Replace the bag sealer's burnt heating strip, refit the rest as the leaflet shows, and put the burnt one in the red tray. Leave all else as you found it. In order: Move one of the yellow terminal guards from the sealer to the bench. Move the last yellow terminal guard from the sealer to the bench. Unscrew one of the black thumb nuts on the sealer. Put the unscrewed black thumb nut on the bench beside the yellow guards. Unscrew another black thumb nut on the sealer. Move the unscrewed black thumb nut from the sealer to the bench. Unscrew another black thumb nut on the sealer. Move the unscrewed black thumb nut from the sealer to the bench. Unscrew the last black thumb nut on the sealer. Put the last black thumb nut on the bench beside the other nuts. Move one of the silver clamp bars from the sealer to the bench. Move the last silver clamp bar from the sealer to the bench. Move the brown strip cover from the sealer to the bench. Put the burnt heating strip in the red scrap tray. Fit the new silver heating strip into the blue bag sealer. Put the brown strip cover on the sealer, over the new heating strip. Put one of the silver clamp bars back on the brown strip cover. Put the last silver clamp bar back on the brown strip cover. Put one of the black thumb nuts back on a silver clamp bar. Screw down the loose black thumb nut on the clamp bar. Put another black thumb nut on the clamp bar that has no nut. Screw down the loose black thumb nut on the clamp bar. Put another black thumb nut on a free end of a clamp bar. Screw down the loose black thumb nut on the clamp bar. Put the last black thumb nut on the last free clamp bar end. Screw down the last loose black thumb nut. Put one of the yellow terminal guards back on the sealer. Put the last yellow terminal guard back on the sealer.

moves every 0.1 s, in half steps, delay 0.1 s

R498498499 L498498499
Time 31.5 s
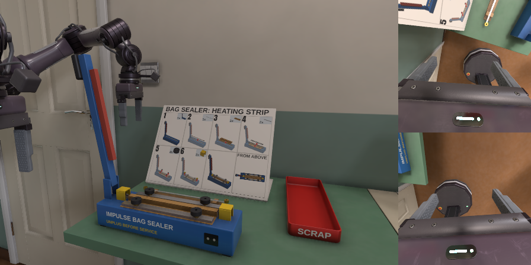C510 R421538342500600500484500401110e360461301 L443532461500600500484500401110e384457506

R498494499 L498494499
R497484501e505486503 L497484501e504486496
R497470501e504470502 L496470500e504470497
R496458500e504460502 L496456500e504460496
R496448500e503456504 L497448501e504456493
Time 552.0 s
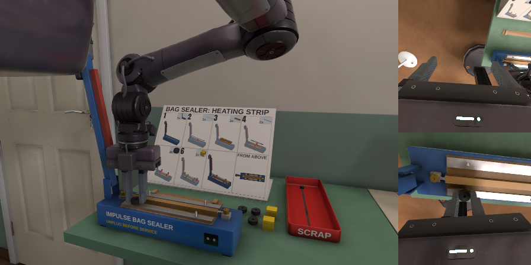C510 R463567387500600499598500482022e529475366 L403488452500600500594500465110e349411401

hold
hold
R501498498502504501500
hold
R501498498500504500500
R501498498500504500500
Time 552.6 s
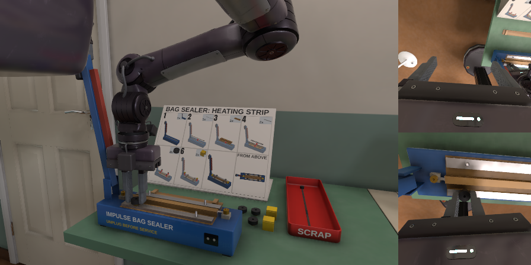C510 R463567387500600499598500480022e529475365 L403488452500600500594500465110e349411401

R501500498500504500500
hold
hold
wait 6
R501500498502500501514
R501498498502500501510
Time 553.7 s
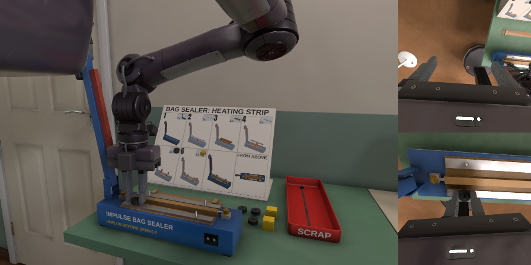C510 R463567387500600499598500478022e529476365 L403488452500600500594500465110e349411401

hold
hold
hold
hold
R502500496500488500500
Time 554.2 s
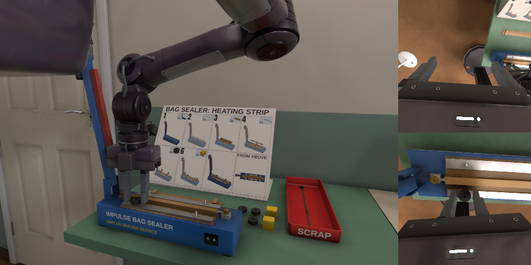C510 R463567387500600499598500478032e530476365 L403488452500600500594500465110e349411401

R502500496500464500500
R501498498500438500500e494480513
R501498498500418500500e492474516
R501498498500408500500e491476513
R502498496500404500500e492476512
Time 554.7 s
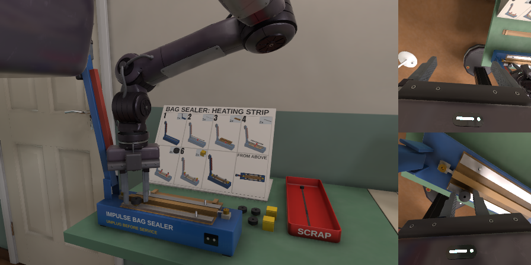C510 R463567387500600499598500522032e529472367 L403488452500600500594500465110e349412401

R502500496500402500500e491474513
R502500496500402500500e491474513
R499498497500412500500e490476511
R501498498500428500500e491480509
R501500498500454500500
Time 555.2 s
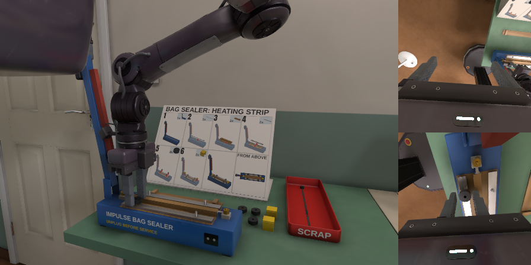C510 R463567387501600499537500593032e526465371 L404488452500600500594500465110e349411401

R499498497502480501500
hold
hold
hold
R503500499
R503500499500500500493
